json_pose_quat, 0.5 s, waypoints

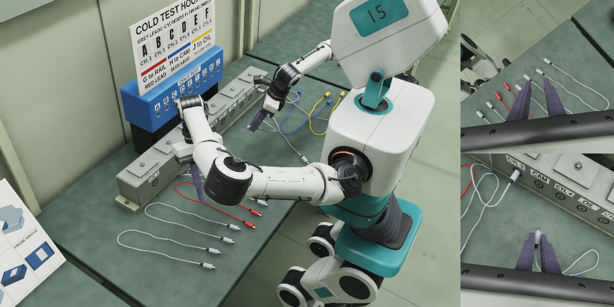R 479 -87 108, 38 15 -91, 37 -93 0, 13. L 370 347 201, -32 19 -93, 50 86 0, 27. Base. Camera -123 986 1103, 40 -61 -68, -83 -56 1
{"right": {"position": [0.479, -0.087, 0.108], "rotation": [0.037, -0.961, -0.185, -0.204], "gripper": 0.013}, "left": {"position": [0.370, 0.347, 0.201], "rotation": [0.183, -0.256, -0.948, -0.051], "gripper": 0.027}, "base": [0.000, 0.000, 0.000]}

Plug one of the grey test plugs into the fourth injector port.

{"right": {"position": [0.547, -0.084, 0.086], "rotation": [0.003, -0.978, -0.020, -0.208], "gripper": 0.000}, "left": {"position": [0.371, 0.347, 0.200]}}
